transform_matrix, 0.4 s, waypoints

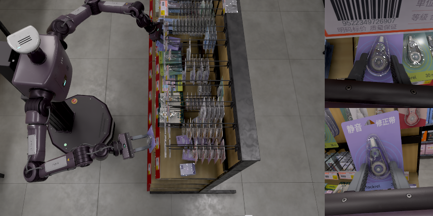R 614 -357 1216, 92 35 -18, 33 -94 -11, 40. L 654 369 959, 65 -6 -76, -9 -100 0, 41. Base. Camera 689 -689 2490, -1 37 -93, 100 8 2
right matrix: 0.208 0.333 0.920 0.614 -0.043 -0.936 0.348 -0.357 0.977 -0.112 -0.180 1.216; gripper: 0.040
left matrix: 0.753 -0.090 0.652 0.654 -0.065 -0.996 -0.062 0.369 0.655 0.004 -0.756 0.959; gripper: 0.041
base: 0.000 0.000 0.000

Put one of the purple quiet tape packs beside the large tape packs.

right matrix: 0.207 0.333 0.920 0.614 -0.044 -0.936 0.349 -0.357 0.977 -0.112 -0.179 1.216; gripper: 0.033
left matrix: 0.756 0.002 0.654 0.664 0.003 -1.000 -0.001 0.211 0.654 0.002 -0.756 0.963; gripper: 0.033
